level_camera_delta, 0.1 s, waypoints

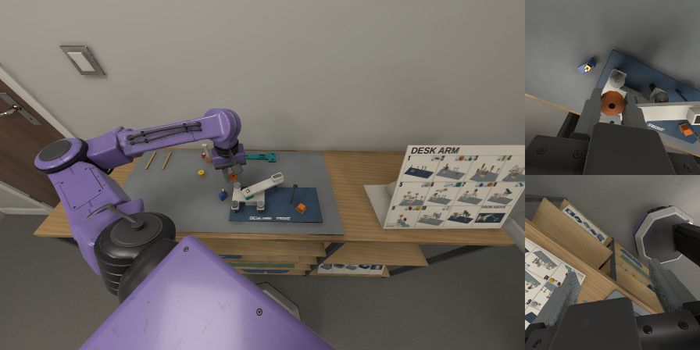R 468 313 21, 0 100 0, -64 0 -77, 94. L -100 475 370, 0 100 0, 97 0 23, 30. Base. Head 34 52. Camera 615, 0 78 62, 100 0 0

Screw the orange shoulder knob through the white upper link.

R500500500500498500500 L541491474499474500490 B501500500 E498499
